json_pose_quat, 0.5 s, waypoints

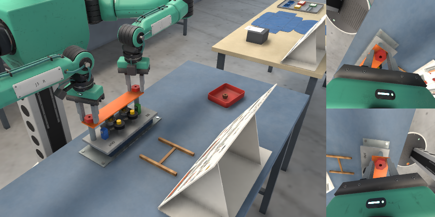R 457 -151 143, 1 0 -100, -95 -30 -1, 39. L 455 86 141, 1 0 -100, 88 48 1, 39. Base. Camera 1102 -624 713, -48 66 -57, 81 59 -1
{"right": {"position": [0.457, -0.151, 0.143], "rotation": [0.001, -0.807, 0.590, -0.004], "gripper": 0.039}, "left": {"position": [0.455, 0.086, 0.141], "rotation": [0.005, 0.511, 0.860, 0.004], "gripper": 0.039}, "base": [0.000, 0.000, 0.000]}

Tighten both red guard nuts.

{"right": {"position": [0.456, -0.151, 0.144], "rotation": [-0.002, -0.997, 0.071, -0.005]}, "left": {"position": [0.455, 0.087, 0.141], "rotation": [0.003, -0.022, 1.000, 0.000]}}
